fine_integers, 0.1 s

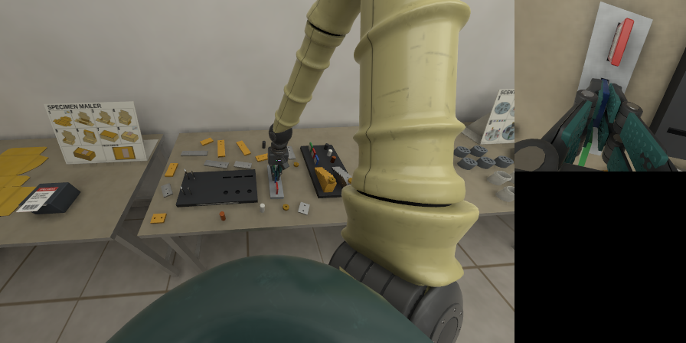R 552 -364 55, 0 0 -100, 44 90 0, 7. Base. Head -28 47. Camera 122 -38 653, 60 -32 -73, -47 -88 0
55246,-36391,5496,-7121,-30580,-6,723,0,0,0,-4883,8241

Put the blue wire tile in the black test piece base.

55405,-35941,7465,-6452,-30726,-11,0,1,0,1,-4868,8238
